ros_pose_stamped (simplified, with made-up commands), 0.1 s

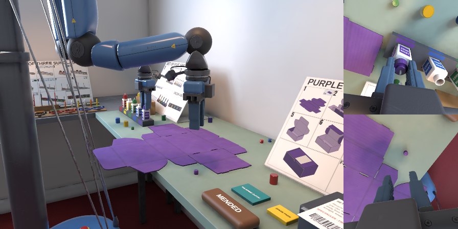R 337 -412 147, 0 0 -100, -77 -64 0, 30. L 401 127 89, 0 0 -100, -21 98 0, 23. Base. Camera -81 -1070 366, 44 86 -24, 89 -46 -1
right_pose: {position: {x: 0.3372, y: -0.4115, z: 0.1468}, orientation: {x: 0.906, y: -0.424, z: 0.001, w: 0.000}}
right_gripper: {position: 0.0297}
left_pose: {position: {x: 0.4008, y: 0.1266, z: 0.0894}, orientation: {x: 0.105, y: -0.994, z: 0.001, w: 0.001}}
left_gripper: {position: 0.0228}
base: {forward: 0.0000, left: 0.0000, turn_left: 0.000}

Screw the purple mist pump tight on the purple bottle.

right_pose: {position: {x: 0.3374, y: -0.4114, z: 0.1468}, orientation: {x: 0.906, y: -0.424, z: 0.000, w: 0.000}}
left_pose: {position: {x: 0.4009, y: 0.1265, z: 0.0891}, orientation: {x: 0.101, y: -0.995, z: 0.001, w: 0.001}}
left_gripper: {position: 0.0389}
base: {forward: 0.0000, left: 0.0002, turn_left: 0.000}
